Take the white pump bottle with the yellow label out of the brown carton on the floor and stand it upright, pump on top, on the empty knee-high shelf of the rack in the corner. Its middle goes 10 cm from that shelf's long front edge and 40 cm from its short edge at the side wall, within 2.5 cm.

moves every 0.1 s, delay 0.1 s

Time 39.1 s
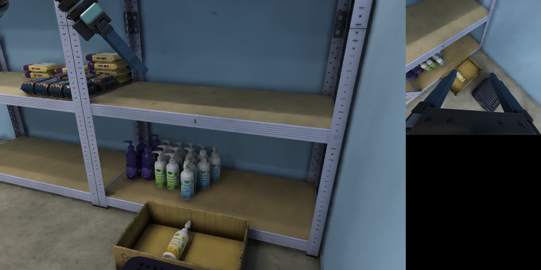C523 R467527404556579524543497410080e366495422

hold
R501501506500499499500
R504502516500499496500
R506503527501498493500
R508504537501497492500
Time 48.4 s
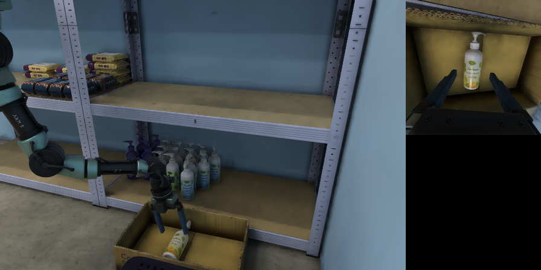C523 R476675440520598494593479470080e396590419

R505527499500500500500
R504525499
R504519499
R503513499
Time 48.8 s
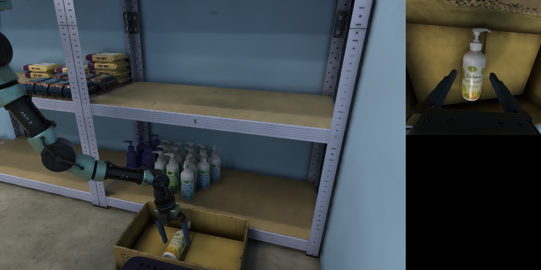C523 R478686440520598493593479470080e404587420

R502508499
hold
R500501500500501500500
hold
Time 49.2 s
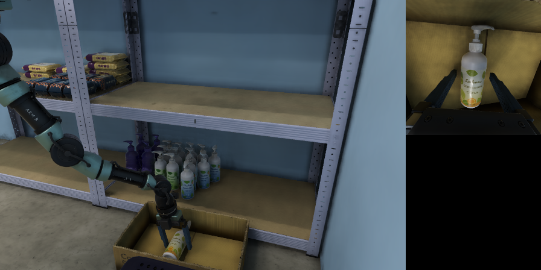C523 R479690439520598494593479470080e408585422

R500500500
R500500500500500500460
R500500500500500500460
R500500500500500500460
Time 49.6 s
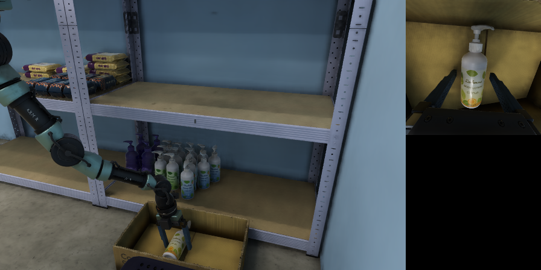C523 R479690439520598493593479469070e408585422

R500500500500500500460
R500500500500500500460
R500500500500500500490
R500499500500500500490
R500493499500499500490
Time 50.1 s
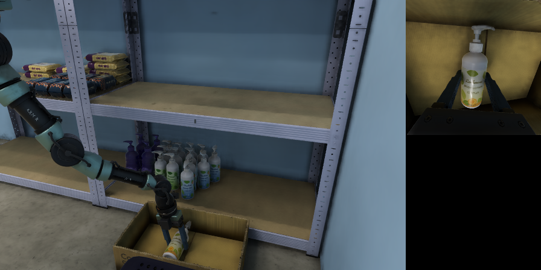C523 R479690439520598493593479469052e408585422

R500484498
R500473496e482509488
R499464495501501500500
R498460497504500499500
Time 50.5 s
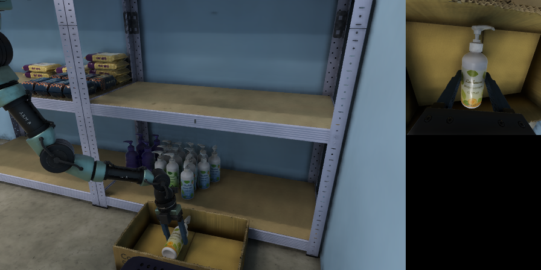C523 R479681438520598494593479469052e403588419

R499459498508500498500
R500461499512500496500
R501463500514500495500
R501463500514500495500
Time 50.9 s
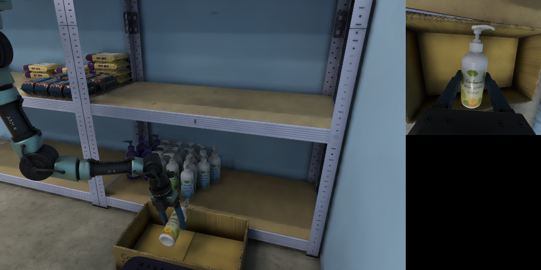C523 R478662437526596511592480466052e388592417

R501462500514500495500
R501466501512500496500
R501472500508500498500
R500484500504500499500
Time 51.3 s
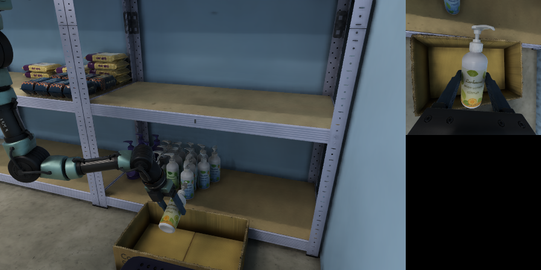C523 R478648438531591526591480462052e384593417

hold
R500499500
hold
R501497500501500500500
R502486501504500498500
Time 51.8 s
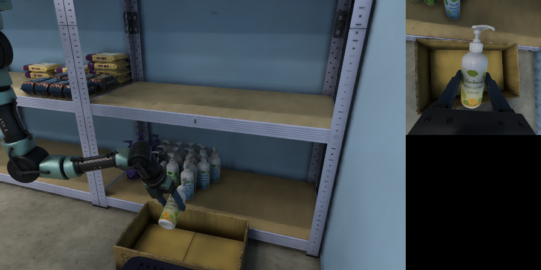C523 R478646438531591528590481462052e383593417

R504471501508500497500
R505458502513500496500
R506449503515500495500
R506445502516501494500
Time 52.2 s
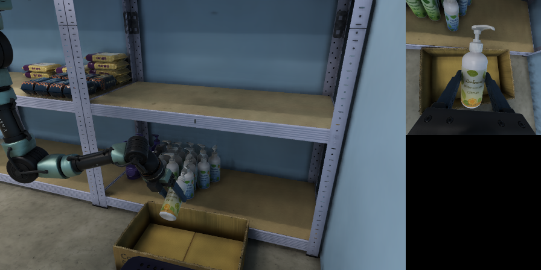C523 R480631438536584541589482459052e384593416

R506445502517501495500
R506445503517500495500
R507444502516500494500
R507444502516500494500
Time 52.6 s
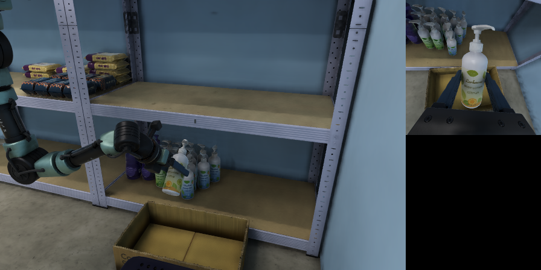C523 R482610439542570558588485454052e386592414

R507444502516500494500e511497488
R507444504517501494500
R509445506517501494500
R511445512516500494500
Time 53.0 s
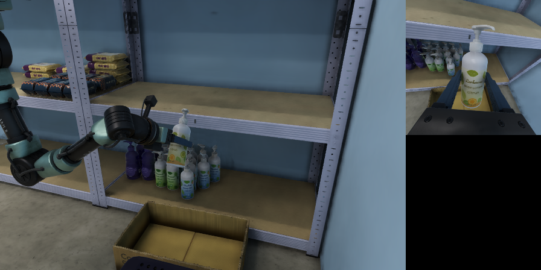C523 R485585440548550572586489451052e391591409

R513446516516500494500
R516450521517500494500
R519455527517501494500
R521462534516501494500
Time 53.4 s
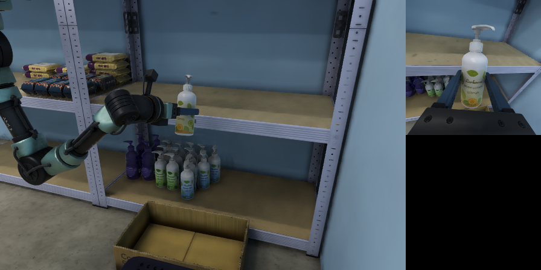C523 R491562447551526582586495449052e398589407

R523471539515501494500
R525481543512501495500
R525489545508501497500e514494507
R524497546504500498500
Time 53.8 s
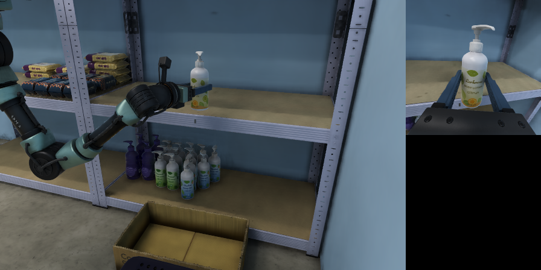C523 R501549464553504585585499447052e404587411

R523502545
R521505542
R518508536
R514514527
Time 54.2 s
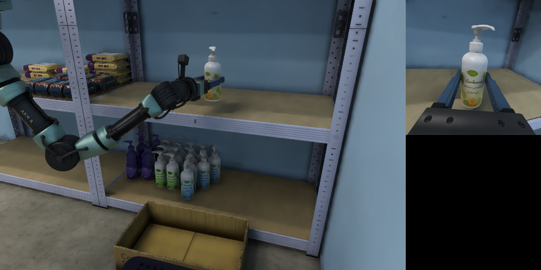C523 R511548483552499585585500448052e412582415

R510519519
R506520510
R502518504
R501512501
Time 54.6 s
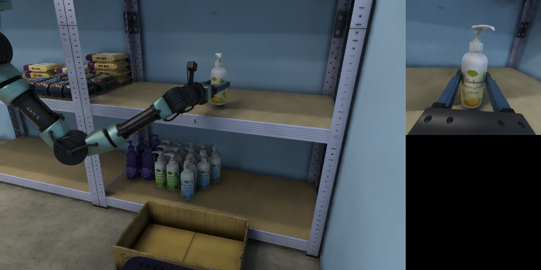C523 R516556493552500585585500448052e414581418

R500507500
R500504500
hold
hold
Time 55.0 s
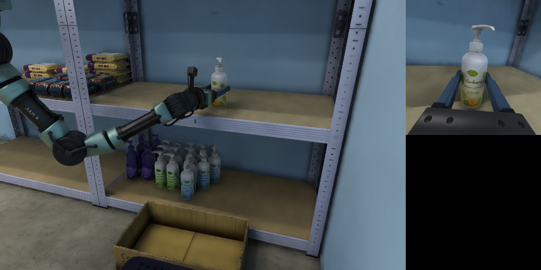C523 R516558493553499585585500447052e414582419

R500505500499500500528
hold
hold
R499500500
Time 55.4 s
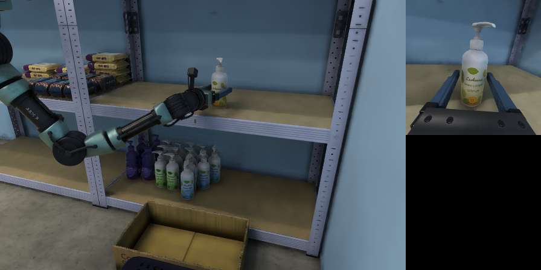C523 R516559493553500585585500447079e413582419

hold
hold
R498500497
R495498492
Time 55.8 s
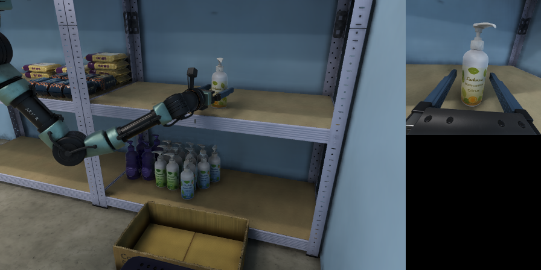C523 R516559493553500585585500447080e413582419

R490497484
R485495476
R482494470e483509489
R480494468e482509489
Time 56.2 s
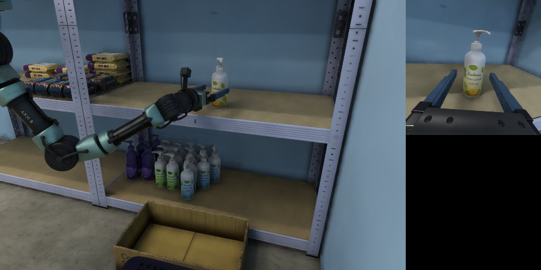C523 R510557482553500585585500447080e407585415

R480494469
R482494472
R486495477
R490496483
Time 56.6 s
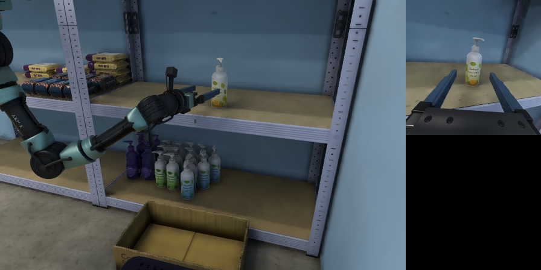C523 R502554470553500585585500447080e401588413

R494498490
hold
hold
R500500500
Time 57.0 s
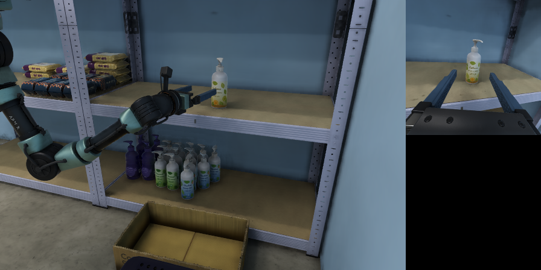C523 R500554467553500585585500447080e400589412

hold
hold
hold
hold
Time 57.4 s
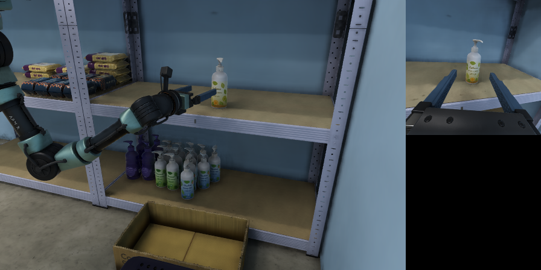C523 R500554467553500585585500447080e400589412

hold
hold
hold
hold
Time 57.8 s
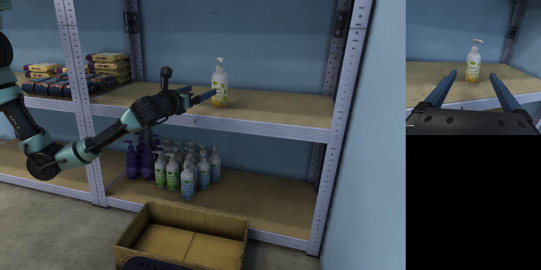C523 R500554467553500585585500447080e400589412

done
